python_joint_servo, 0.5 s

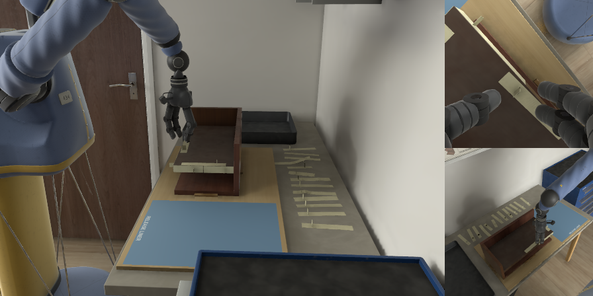R joints 128 26 -116 128 -63 21 55, 570 -51 183, 1 0 -100, -72 70 0, 42, tips 0 -33 176, 15 31 178, -15 31 178. Torso joints 609. Base. Camera 815 -1462 649, -6 94 -34, 100 7 0
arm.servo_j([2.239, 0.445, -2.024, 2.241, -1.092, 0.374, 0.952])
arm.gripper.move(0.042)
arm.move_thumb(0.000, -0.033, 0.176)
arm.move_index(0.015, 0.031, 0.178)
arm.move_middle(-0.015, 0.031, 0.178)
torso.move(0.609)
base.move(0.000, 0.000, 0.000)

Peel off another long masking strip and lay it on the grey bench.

arm.servo_j([2.215, 0.445, -2.034, 2.242, -1.088, 0.345, 0.950])
arm.gripper.move(0.013)
arm.move_thumb(0.000, -0.019, 0.176)
arm.move_index(0.015, 0.017, 0.178)
arm.move_middle(-0.015, 0.016, 0.178)
